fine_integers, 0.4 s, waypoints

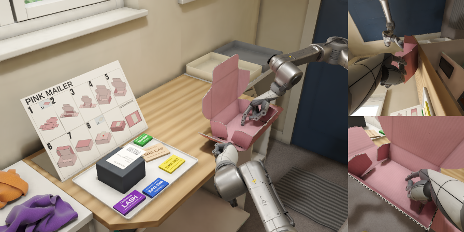R 540 -85 821, -21 28 -93, 98 11 -19, 0, tips 27 86 102, 31 118 131, 5 43 70, -11 41 63. L 579 260 866, 85 -31 -43, 21 94 -26, 0, tips 27 -85 102, 31 -117 132, 5 -43 69, -11 -40 63. Base. Camera 168 1100 1591, 48 -71 -52, -83 -56 0
54050,-8467,82127,-18851,-20448,-919,0,2731,8571,10154,3117,11824,13097,546,4344,7035,-1095,4062,6313,57944,25961,86616,507,20342,-4062,0,2708,-8469,10220,3138,-11708,13180,546,-4313,6905,-1050,-4043,6326,0,0,0

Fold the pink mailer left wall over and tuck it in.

53722,-8488,81173,-18741,-20239,-322,0,2765,8522,10157,2702,10678,13447,628,4296,6972,-1097,4063,6305,58134,22562,90782,1577,21894,-2941,0,2698,-8464,10220,3118,-11930,13085,579,-4284,6901,-1039,-4045,6377,-9,-7,1
